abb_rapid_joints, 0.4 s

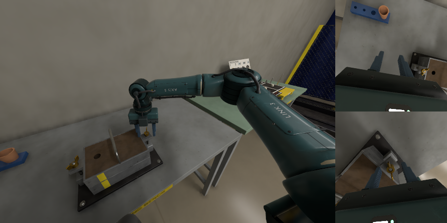R joints 102 17 -102 84 -77 83 77, 490 -39 122, -1 0 -100, -20 -98 0, 56. L joints 91 89 -65 120 -96 95 47, 402 423 244, 42 12 -90, 29 -96 1, 41. Torso joints 379. Base. Camera 115 -25 477, 80 -24 -55, -28 -96 0
T_ROB_R: MoveAbsJ [102.1,16.9,-102.2,83.8,-77.2,82.9,76.5], vmax, fine, tool0;
T_ROB_R: g_MoveTo 55.7;
T_ROB_L: MoveAbsJ [91.3,88.6,-65.2,120.5,-96.1,94.6,46.9], vmax, fine, tool0;
T_ROB_L: g_MoveTo 40.7;
Set_torso [379.0];
Set_base [0.0,0.0,0.0];

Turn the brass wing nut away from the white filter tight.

T_ROB_R: MoveAbsJ [102.4,16.9,-101.9,83.8,-76.9,83.4,76.5], vmax, fine, tool0;
T_ROB_R: g_MoveTo 59.9;
